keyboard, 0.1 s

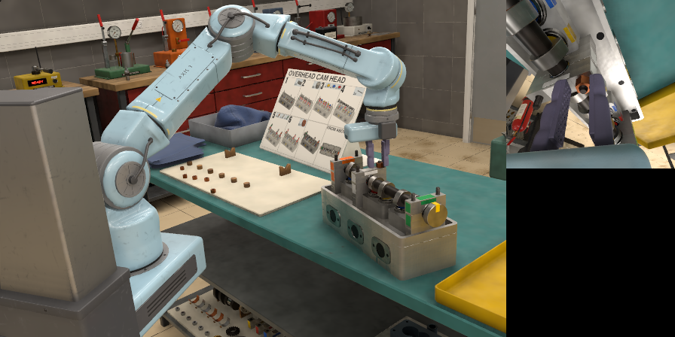R 248 371 1090, 0 100 -1, 99 0 12, 20. Base. Camera 535, -3 32 95, 100 9 0

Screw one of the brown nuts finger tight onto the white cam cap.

> d1
